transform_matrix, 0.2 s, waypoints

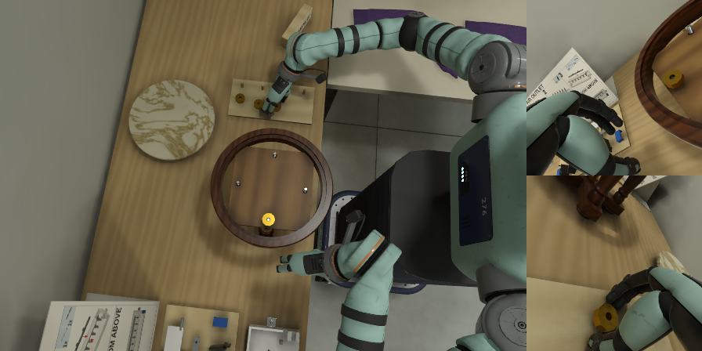R 480 -293 802, 0 0 -100, 64 77 0, 40, tips 13 13 104, 20 65 105, 5 66 105. L 398 157 1036, 0 0 -100, -97 -25 0, 39, tips 12 -14 104, 20 -65 105, 5 -65 105. Base. Camera 484 191 1841, 1 -25 -97, -99 -11 2
right matrix: -0.767 0.641 0.001 0.480 0.641 0.767 -0.002 -0.293 -0.002 -0.001 -1.000 0.802; gripper: 0.040; thumb: 0.013 0.013 0.104; index: 0.020 0.065 0.105; middle: 0.005 0.066 0.105
left matrix: 0.246 -0.969 0.003 0.398 -0.969 -0.246 0.004 0.157 -0.004 -0.004 -1.000 1.036; gripper: 0.039; thumb: 0.012 -0.014 0.104; index: 0.020 -0.065 0.105; middle: 0.005 -0.065 0.105
base: 0.000 0.000 0.000

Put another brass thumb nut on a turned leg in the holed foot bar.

right matrix: -0.768 0.641 0.001 0.480 0.641 0.768 -0.002 -0.293 -0.002 -0.001 -1.000 0.802; gripper: 0.023; thumb: 0.013 0.024 0.104; index: 0.020 0.054 0.105; middle: 0.005 0.056 0.105
left matrix: 0.246 -0.969 0.004 0.398 -0.969 -0.246 0.005 0.157 -0.004 -0.005 -1.000 1.036; gripper: 0.040; thumb: 0.013 -0.013 0.104
